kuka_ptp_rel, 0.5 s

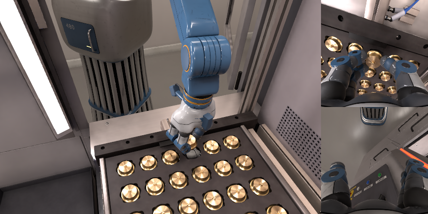R joints -31 38 -1 96 -20 58 -48, 446 33 404, 0 0 -100, 0 100 0, 115, tips 0 -72 116, 15 70 117, -15 70 117. L joints 51 67 7 38 -18 62 -68, 452 629 167, 3 -4 -100, -90 43 -4, 23, tips 0 22 115, 16 -23 118, -16 -23 118. Torso joints 430. Camera 790 748 596, -63 -37 -68, -49 87 -2

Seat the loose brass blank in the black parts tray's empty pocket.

L: PTP_REL {A1 -0.02, A2 5.29, A3 0.30, A4 -10.18, A5 0.32, A6 4.51, A7 -1.91}
L: GRIP(8.1)
